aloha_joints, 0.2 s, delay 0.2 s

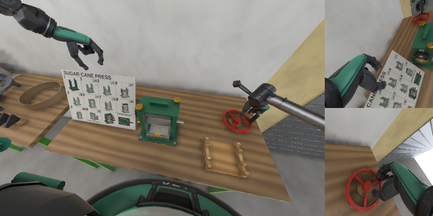R joints 57 60 -69 99 34 -83 92, 518 -360 108, 0 -1 -100, 64 -77 1, 42, tips 15 18 124, 24 75 125, 6 75 125, -10 40 66, -22 39 60. L joints 79 85 -60 101 106 -71 -21, 461 369 352, 1 -2 -100, -80 60 -3, 43, tips 16 -18 125, 24 -76 125, 7 -76 125, -10 -41 66, -21 -39 59. Torso joints 342. Base. Head 10 48. Camera 94 14 575, 63 12 -77, 17 -98 -1
[1.373, 1.483, -1.040, 1.771, 1.852, -1.236, -0.358, 0.44, 0.016, -0.018, 0.125, 0.024, -0.076, 0.125, 0.007, -0.076, 0.125, -0.010, -0.041, 0.066, -0.021, -0.039, 0.059, 0.991, 1.051, -1.209, 1.732, 0.591, -1.444, 1.614, 0.44, 0.015, 0.018, 0.124, 0.024, 0.075, 0.125, 0.006, 0.075, 0.125, -0.010, 0.040, 0.066, -0.022, 0.039, 0.060, 0.342, 0.000, 0.000, 0.000, 0.174, 0.839]

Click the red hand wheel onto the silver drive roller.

[1.374, 1.481, -1.040, 1.770, 1.851, -1.237, -0.358, 0.44, 0.016, -0.018, 0.125, 0.024, -0.076, 0.125, 0.007, -0.076, 0.125, -0.010, -0.041, 0.066, -0.022, -0.039, 0.058, 0.981, 1.030, -1.226, 1.705, 0.572, -1.422, 1.629, 0.51, 0.015, 0.013, 0.124, 0.024, 0.081, 0.125, 0.006, 0.081, 0.125, -0.010, 0.040, 0.066, -0.021, 0.039, 0.059, 0.342, 0.000, 0.000, 0.000, 0.174, 0.839]
